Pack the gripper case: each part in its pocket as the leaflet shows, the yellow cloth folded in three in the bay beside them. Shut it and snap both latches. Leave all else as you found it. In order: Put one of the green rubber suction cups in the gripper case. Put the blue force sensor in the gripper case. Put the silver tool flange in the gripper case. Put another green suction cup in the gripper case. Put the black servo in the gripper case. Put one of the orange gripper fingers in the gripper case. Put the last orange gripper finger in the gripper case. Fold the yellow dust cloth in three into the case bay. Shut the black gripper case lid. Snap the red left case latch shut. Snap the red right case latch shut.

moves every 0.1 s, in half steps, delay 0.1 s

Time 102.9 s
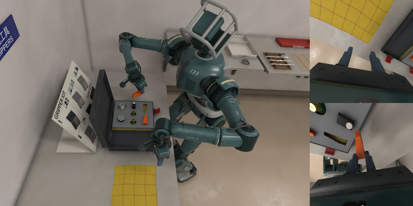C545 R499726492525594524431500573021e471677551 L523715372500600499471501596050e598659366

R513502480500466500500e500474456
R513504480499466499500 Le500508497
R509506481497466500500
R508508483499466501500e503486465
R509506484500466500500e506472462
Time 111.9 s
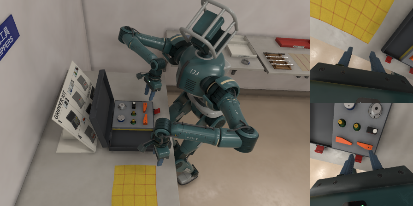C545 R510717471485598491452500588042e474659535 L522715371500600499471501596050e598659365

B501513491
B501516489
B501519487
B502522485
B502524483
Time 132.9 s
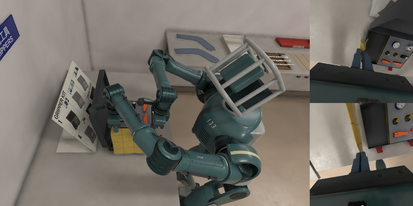C545 R514694397483598499497500600002e518652471 L476695394500600500496500600007e520644334

R498504547 L498504547
R499502541 L499504543e499500541
R501500534 L499502535
R502500523 L500500525
R500502515 L500502516
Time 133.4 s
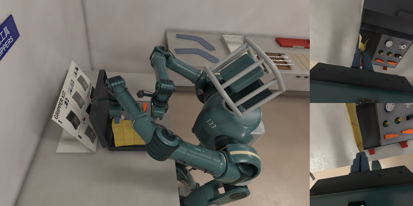C545 R513695409483599500497500600002e521654482 L475695406500600500496500600007e519645345

R500502508 L500500508
hold
L500500500
hold
hold
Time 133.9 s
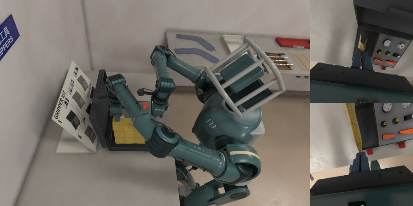C545 R513695411483599500497500600002e521655485 L475696408500600500496500600007e519645348

hold
hold
hold
hold
hold
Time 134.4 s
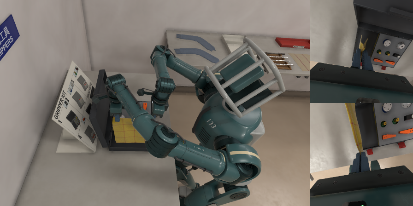C545 R513695411483599500497500600002e521655484 L475696408500600500496500600007e519645347

hold
hold
hold
hold
hold
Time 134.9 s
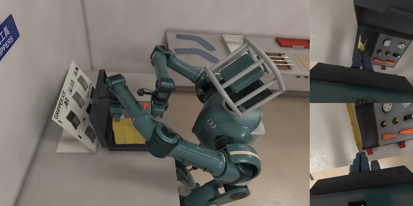C545 R513695411483599500497500600002e521655484 L475696408500600500496500600007e519645347

hold
hold
hold
hold
hold
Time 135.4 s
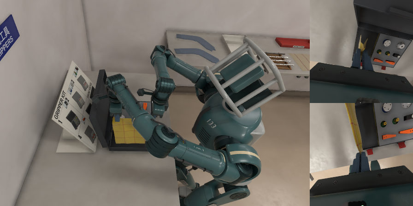C545 R513695411483599500497500600002e521655484 L475696408500600500496500600007e519645347

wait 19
R498498499 L498498499
R497496497 L495496496
R493494494 L493494494
R491494494 L492494492
R489500493 L490498491
R490506491 L490506491
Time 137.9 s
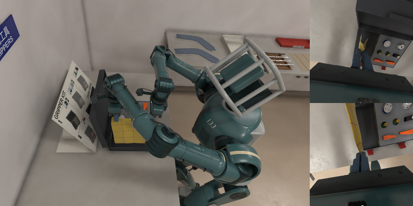C545 R512694410483599500497500600002e521654483 L474695407500600500496500600007e519645347

R494514492 L494514492
R497520495 L497520495
R500522500 L500522500
R499522502 L499522502
R500520500 L499518502
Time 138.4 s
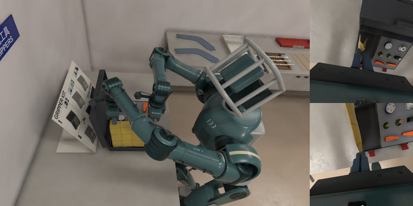C545 R511698408483599500497499600002e520656482 L473698406500600500496500600007e518647346

R502516499 L500514500
R502512499 L498512499
R500508500 L498508499
R500504500
R500502500
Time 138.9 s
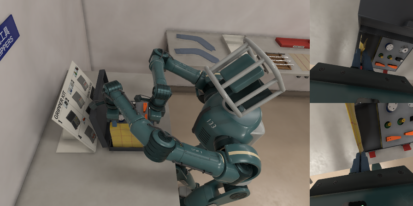C545 R511702408483599500497500600002e519658483 L472702406500600500496500600007e518649346

hold
hold
hold
hold
hold
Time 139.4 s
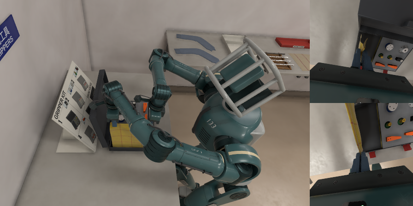C545 R511702408483599500497500600002e519659483 L472702406500600500496500600007e518649346

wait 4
R501502502 L499504502
R500504506 L501506504
R501508511 L502508509
R503510513 L501510513
R502514517 L500514516
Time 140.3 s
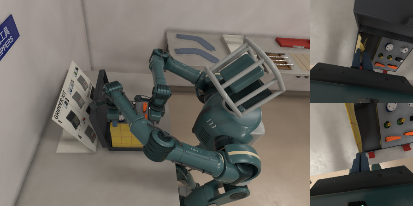C545 R511703410483599500497500600002e520659484 L473704407500600500496500600007e518650346

R502516517 L501516519e500502516
R502516517 L501516519
R501516519 L501516519
R501516519 L502518517
R501516519 L502516517
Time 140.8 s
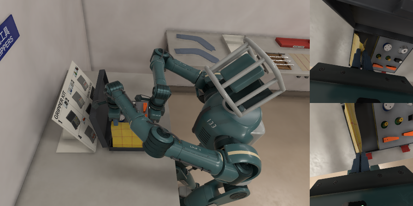C545 R511707414483598500497500600002e521662489 L473708412500600500496500600007e517652351

R501518519 L499516518
R501518519 L499516518
R499518518 L499518518
R500518516 L499518518
R500518516 L501518519
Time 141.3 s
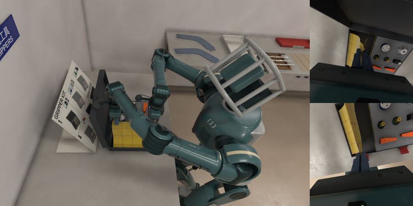C545 R511713420483599500497500600002e523665494 L473713417500600500496500600007e517655356

R501516519 L501518519
R501516519 L499518518
R499516518 L499518518
R502516517 L500518516
R502518515e510504517 L500518516
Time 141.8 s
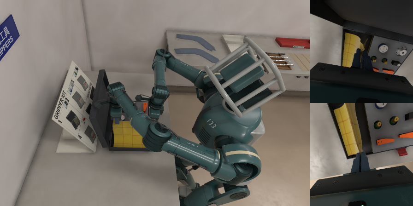C545 R511717425483599500497500600002e525668499 L473717422500600500496500600007e517658361

R502518517 L500518516
R501518519 L500516516
R501518519 L502516517
R499518518 L502518517
R500516515 L500516516
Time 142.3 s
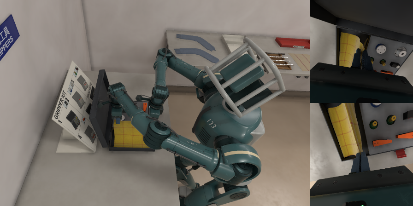C545 R511722430483599500497500600002e528670504 L473723427500600500496500600007e517662366

R501512513 L499512512
R502508509 L502510509
R501506504 L500506506
R499504502 L499502504
hold
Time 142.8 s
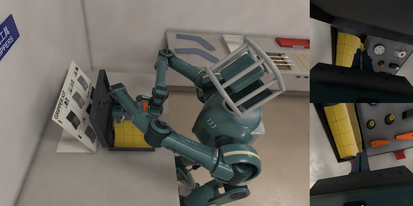C545 R512725432483599500497500600002e530672507 L473725430500600500496500600007e518665369

hold
hold
hold
hold
hold
hold
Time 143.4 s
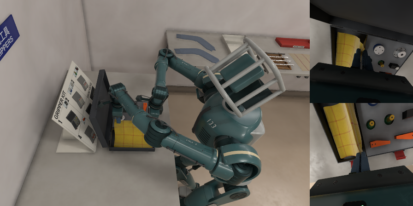C545 R512725432483599500497500600002e530673507 L473726430500600500496500600007e518665369

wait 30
R501498502
R501498504 L499498502
R500496506 L498494506
R500494506 L498492508
R500490508 L499492510
R497490510 L499492512
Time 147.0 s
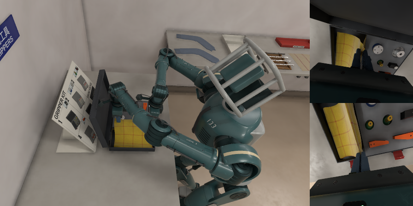C545 R512724434483599500497500600002e531672508 L473724431500600500496500600007e519665371

R497490510 L499490512
R499490510 L499490510
R499490510 L499490510
R499490510 L499490510
R499492510 L500492508
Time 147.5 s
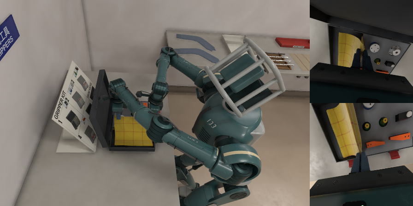C545 R511722436483599500497500600002e533671510 L473722434500600500496500600007e520665375

R498494508 L500492508
R498496506 L498494506
R500496506 L499496504
hold
hold
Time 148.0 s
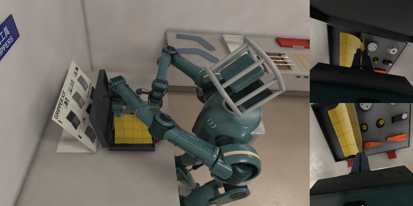C545 R511720439483599500497500600002e535671512 L473720436500600500496500600007e522665379

hold
hold
hold
hold
hold
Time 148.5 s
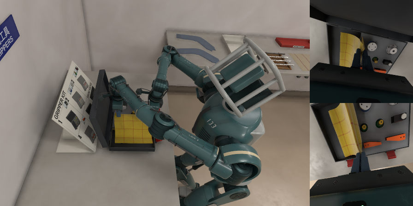C545 R511720439483599500497500600002e535671512 L473720436500600500496500600007e522665379

hold
hold
hold
hold
hold
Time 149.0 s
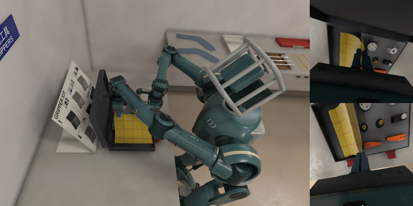C545 R511720439483599500497500600002e535671512 L473720436500600500496500600007e522665379

hold
R501498496 L499498498
R500494494 L500494494
R499490489 L499490489
R500486484 L500486484
R501484480 L499484479
